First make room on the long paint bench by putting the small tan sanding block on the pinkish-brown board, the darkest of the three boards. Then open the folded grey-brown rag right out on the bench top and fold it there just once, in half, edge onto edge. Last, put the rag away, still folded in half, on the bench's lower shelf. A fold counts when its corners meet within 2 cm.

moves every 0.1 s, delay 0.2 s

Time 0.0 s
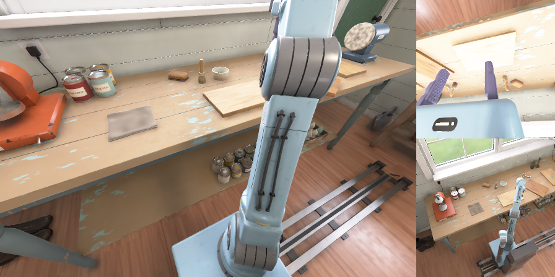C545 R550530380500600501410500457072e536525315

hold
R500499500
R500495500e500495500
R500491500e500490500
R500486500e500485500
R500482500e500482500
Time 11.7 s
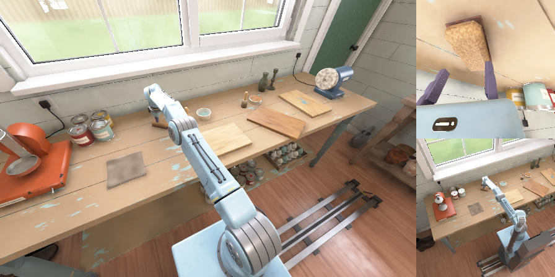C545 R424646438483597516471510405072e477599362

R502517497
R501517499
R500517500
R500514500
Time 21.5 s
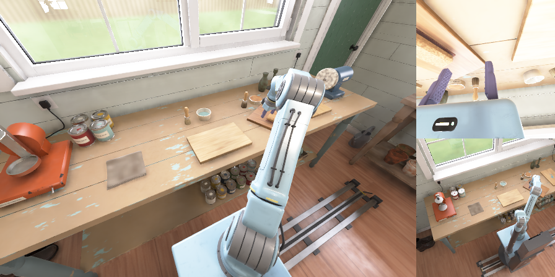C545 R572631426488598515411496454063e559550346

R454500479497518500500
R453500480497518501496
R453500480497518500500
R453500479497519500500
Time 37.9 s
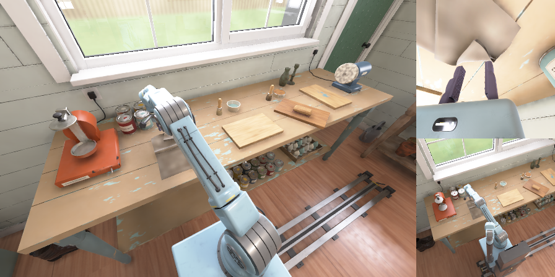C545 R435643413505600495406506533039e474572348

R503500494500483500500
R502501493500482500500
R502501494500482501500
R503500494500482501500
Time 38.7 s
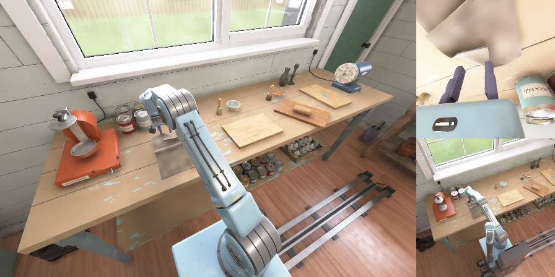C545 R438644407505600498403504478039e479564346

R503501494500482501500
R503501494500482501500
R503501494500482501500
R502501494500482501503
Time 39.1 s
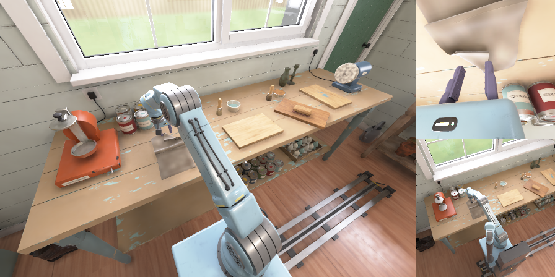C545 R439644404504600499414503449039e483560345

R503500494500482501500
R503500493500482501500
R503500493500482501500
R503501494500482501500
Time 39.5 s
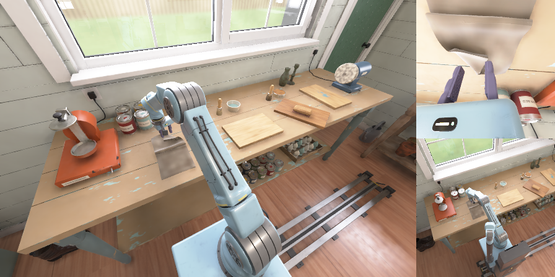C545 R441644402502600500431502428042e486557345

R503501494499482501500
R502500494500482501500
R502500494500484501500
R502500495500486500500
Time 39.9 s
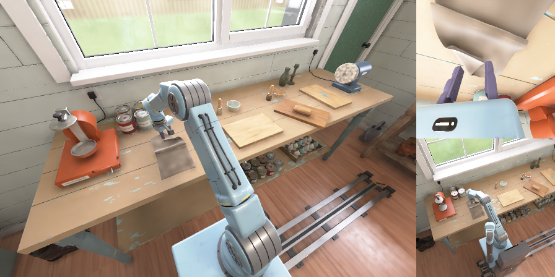C545 R442645399501600500453501412042e489555345

R502501496500489500500
R501500497500493501500
R501500499
hold
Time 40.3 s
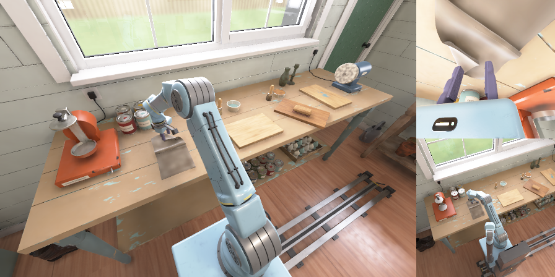C545 R442645397500600501470501405042e491554345

hold
hold
R494510506498503500500
R488520511497506501500
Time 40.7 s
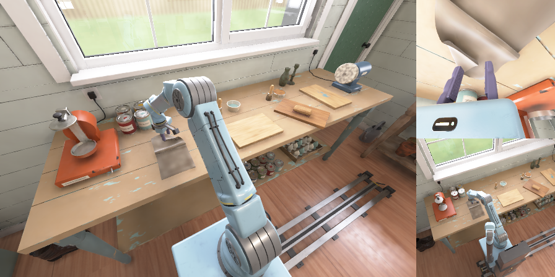C545 R443645397500600501472501404042e491554345

R486524512496507501500
R489521509497506501500
R494519506
R498516502
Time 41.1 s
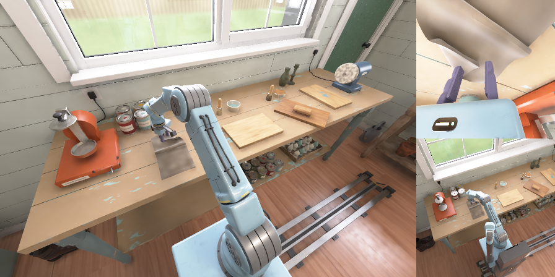C545 R438652401499600496465496407042e488561350

R500508500
hold
hold
hold
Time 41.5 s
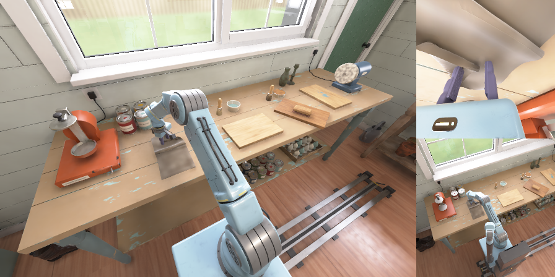C545 R437658402498600496463495407042e486566352

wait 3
R500501500
R500502500
R500502500
R500502500
hold
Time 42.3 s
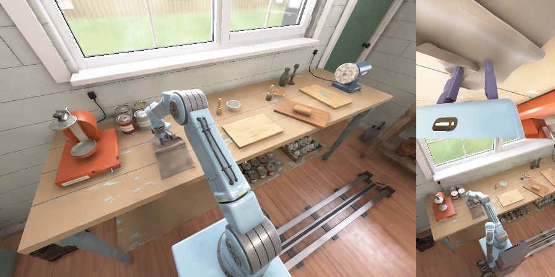C545 R437658402498600496463495407042e486566352

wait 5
R503501507
R506501514499500500485
R507502518
R506502516
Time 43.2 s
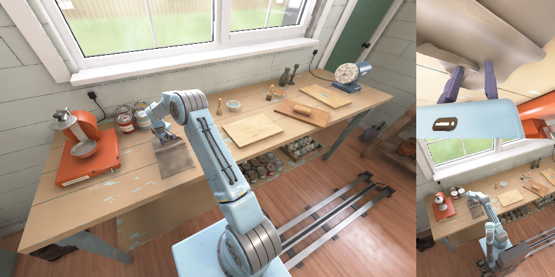C545 R437658403498600496463496407041e486567353

R504501510500500500500
hold
hold
R500501500500500500486
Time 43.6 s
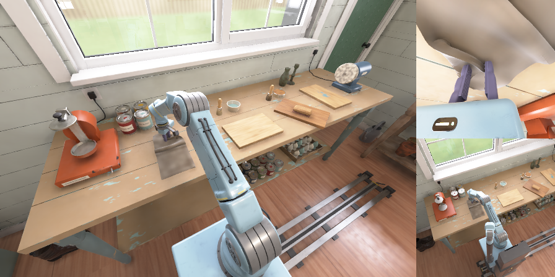C545 R440658409498600496463495407026e487570356

hold
R500501500
hold
R500500500500500500487
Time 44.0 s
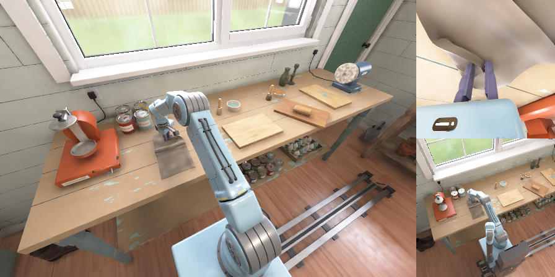C545 R440658409498600496463496407015e487570356

hold
R500499500
hold
R500499500
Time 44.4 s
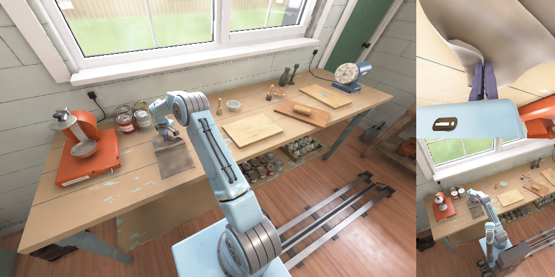C545 R440659409498600496463496407003e487570356

hold
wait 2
R504493509502499499500
R508487520504498498500
R511483529503496499500
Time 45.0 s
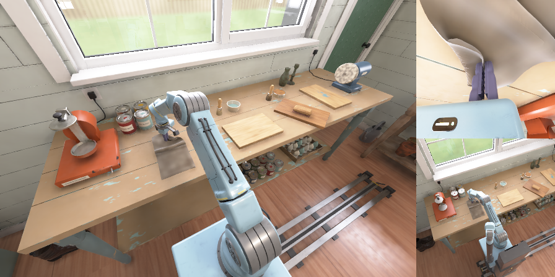C545 R440658409498600496463496407002e487570356

R513485533501494500500
R513498533500494500500
R511510530500494500500
R508514523500496500500
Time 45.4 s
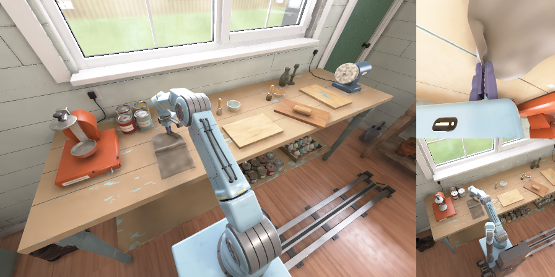C545 R445652420500600500469500405002e489573358

R506509515500497500500
R503504507
R501502502
hold
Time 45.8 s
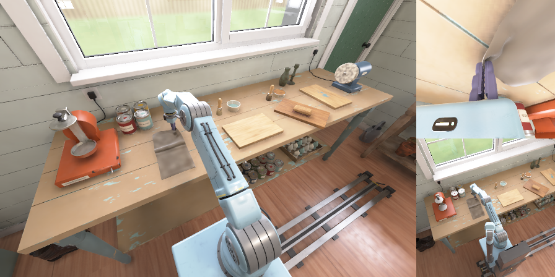C545 R449656431500600499475499403002e490585364

hold
R500499501500500500514
R500497502500500500523
R501495504
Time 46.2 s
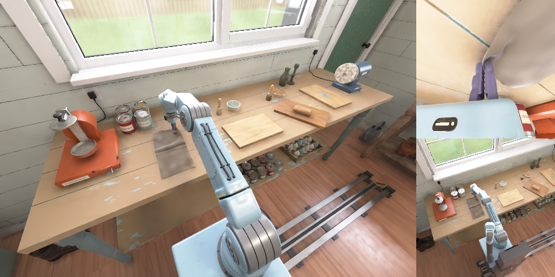C545 R449656431500600499475499403007e490585364

R501493505500500500514
R501487505
R501479502500500500505
R500474492500502500500
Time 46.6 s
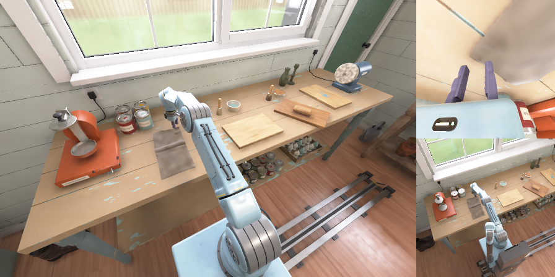C545 R449653433500600499475499403031e490586364

R499474481500505500500
R498484470500509500500
R498494463500511500500
R497500458500512500500
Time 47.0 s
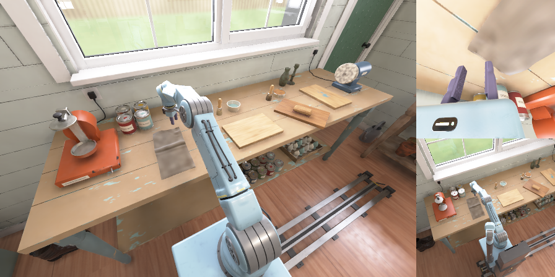C545 R449643428500600500470500405036e491577361

R497501454500513500503
R498501452500513499500
R498501453500513499500
R498501453499514500500
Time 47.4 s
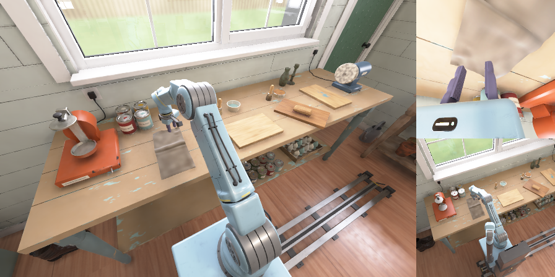C545 R448643406500600500451500413039e492557348

R497501453499514500500
R498501454500513500500
R497501454500513500500
R497500453500513500500
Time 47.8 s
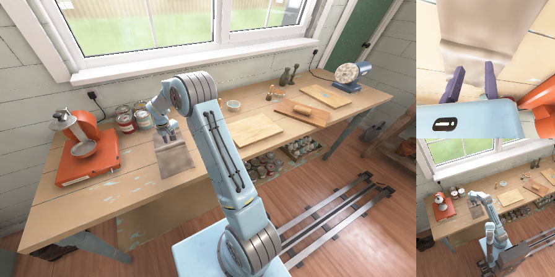C545 R447644389500600500436499423039e491548340

R497501453500513499503
R498501453500513499503
R497501453499514500500
R498501455499513500500
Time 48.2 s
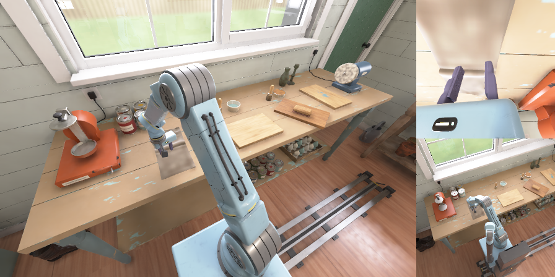C545 R446644368500600500422500437042e489540328

R498501460500511500500
R498501468500509500500
R499500478500507499500
R499500488
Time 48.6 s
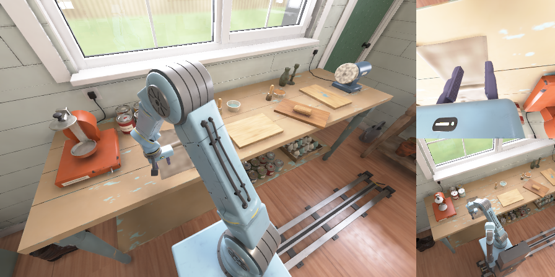C545 R445645349499600500411499454042e488534315

hold
hold
hold
hold
R498512502499500501500
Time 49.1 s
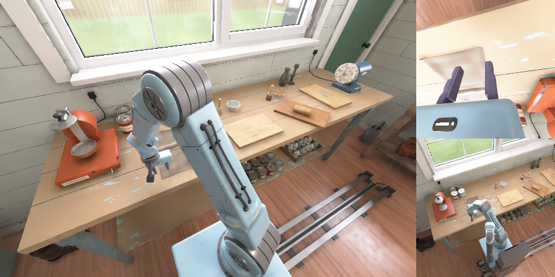C545 R444645345500600500410500457042e487533312

R497523504499500502500
R497525505
R498521503500500501500
R499518502
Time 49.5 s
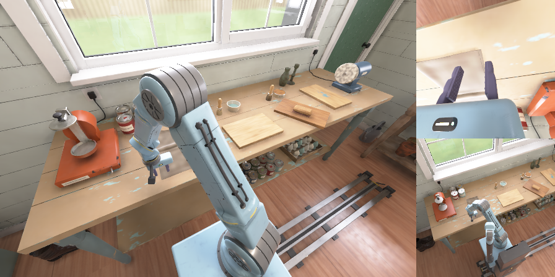C545 R443652347498600499410498457042e484537317

R500514501
R500507500
hold
hold
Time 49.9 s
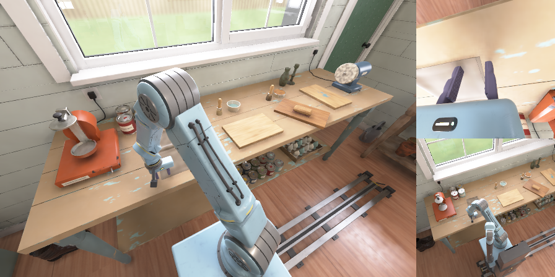C545 R443658347498600499410498457042e481540320

R500500500
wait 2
R500501500
hold
R500502500
hold
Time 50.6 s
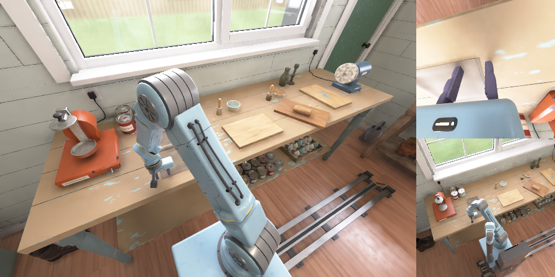C545 R443658347498600499410498457042e481541320

R500501500
R500501500
R500502500
hold
hold
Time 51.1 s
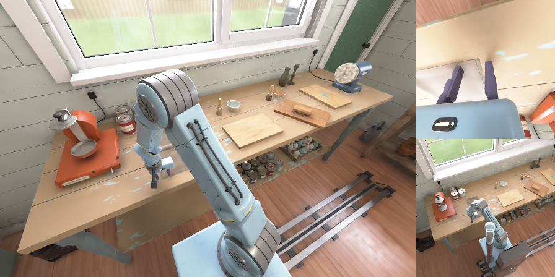C545 R443659347498600499410498457042e480541320

hold
R507501503
R514501506500500501485
R517501508
R516501507
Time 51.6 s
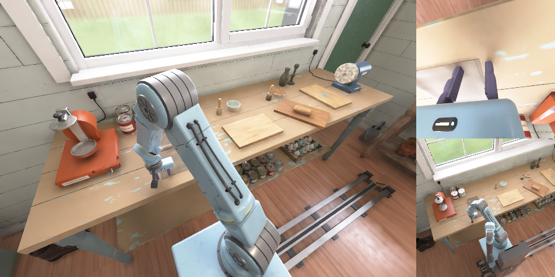C545 R445659348498600499410498457042e482540321

R510501505
hold
hold
R500501499499500500485
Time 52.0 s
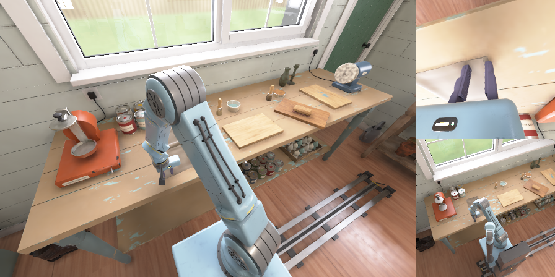C545 R450659351498600499410497457027e484540323

hold
R500501500
hold
R500501500500500500488
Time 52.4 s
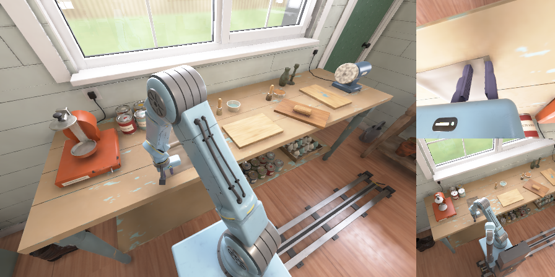C545 R450659351498600498410497457019e485540323

R500500500
R500499500
hold
hold
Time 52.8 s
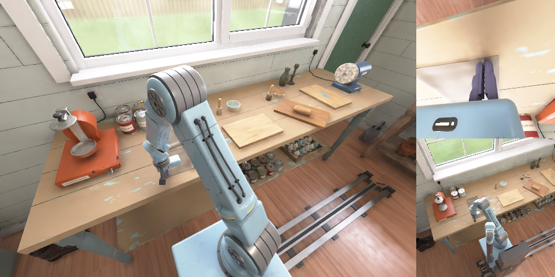C545 R450659351498600498410497457002e485540323

hold
hold
R505490503
R511479506500501501500
R518469508
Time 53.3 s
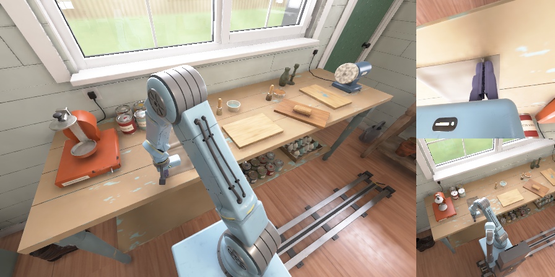C545 R450659351498600498410497457002e485540323

R522465510499500502500
R525465512498500503500
R528466514498500504500
R529469515498500505500
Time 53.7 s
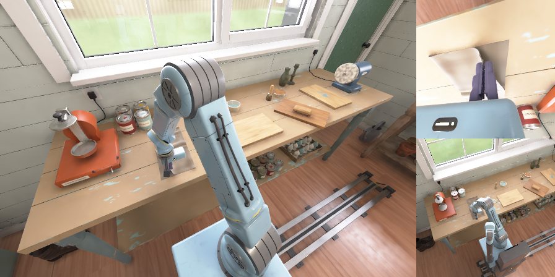C545 R459645355495600498410495457002e499531318

R531472515497500506500
R534478517496500506500
R537484518496500507500
R539491519497500507500
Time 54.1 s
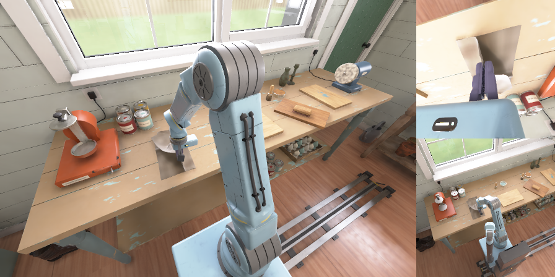C545 R472632361488599494410486458002e513526315

R541497519497500507500
R540505519496500507500
R538511519496500507500
R536518518497500507500
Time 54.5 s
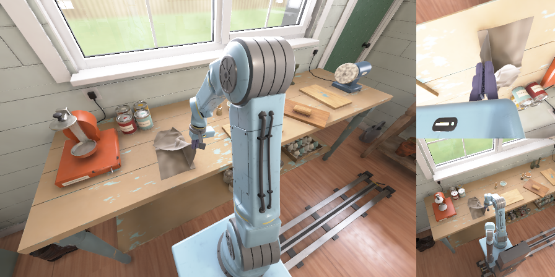C545 R487629368479597490412477458002e521526317

R534524516498500506500
R531528515498500505500
R527529513498501505500
R522527510498501504500
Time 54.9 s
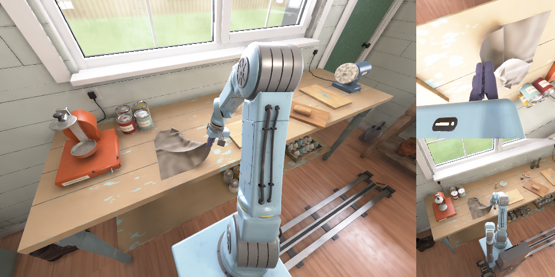C545 R502636376469594485415466460002e530531327

R517524507499500503500
R513521506499500502500
R512521505499500502500
R509518504
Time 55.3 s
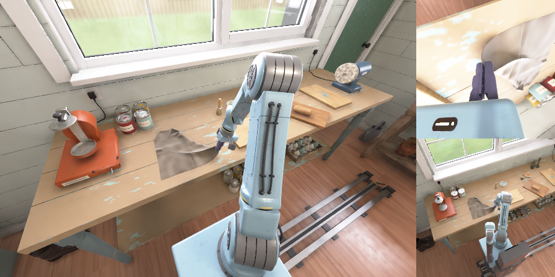C545 R513649381463591483417459461002e539540340

R507514503
R504508502500500500500
hold
hold
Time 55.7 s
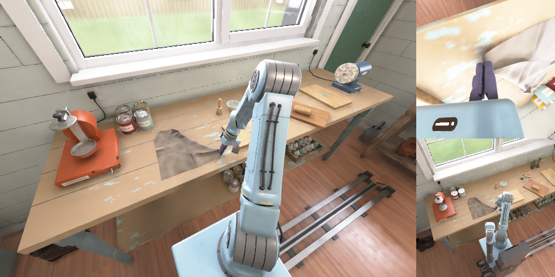C545 R517655382462591482418458461002e542544344

hold
R500498500500500501515
R502497501500500501524
R504495502
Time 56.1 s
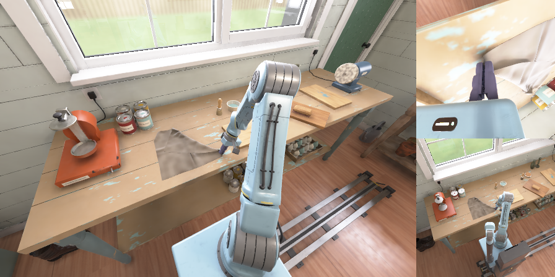C545 R517656383462591482418458461002e542544345

R505492503500500500520
R505483502
R501476501500500499504
R488474499501499498500
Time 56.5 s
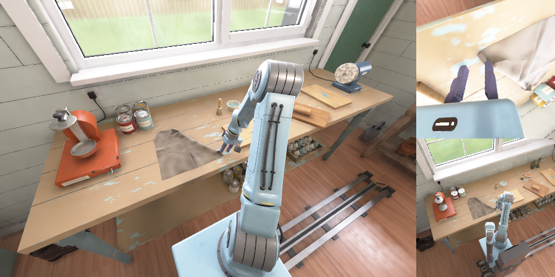C545 R519653383461590482418457461032e543543343

R474478498502497497500
R462487497503495495500
R455497497504494494500
R452502497504493494500
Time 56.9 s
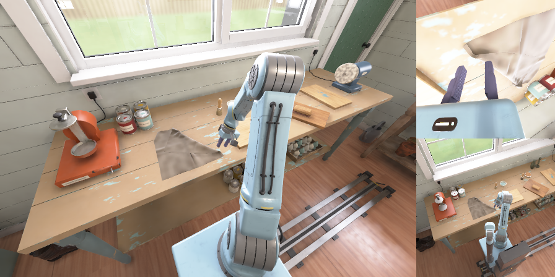C545 R509643383466593483418462457036e535537336

R452502497504493494503
R453501497504494494500
R453502497505494494500
R453502497505494494500
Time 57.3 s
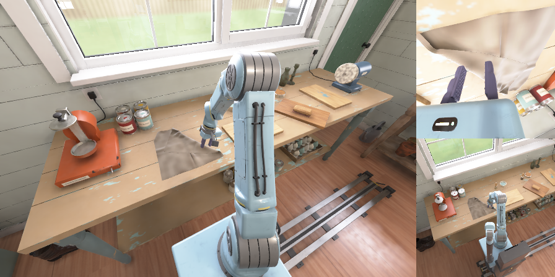C545 R491643382475596485420471448039e525536336

R453502497505494494500
R453501497504494494500
R452501497504494494500
R452502497504494494503
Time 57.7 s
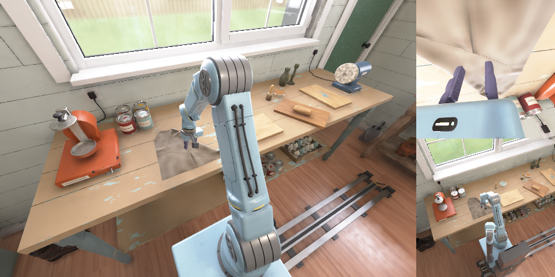C545 R468644380486599491423483438039e506538334

R453502497505493494500
R455502498505494495500
R460501498504495495500
R469501498503496496500
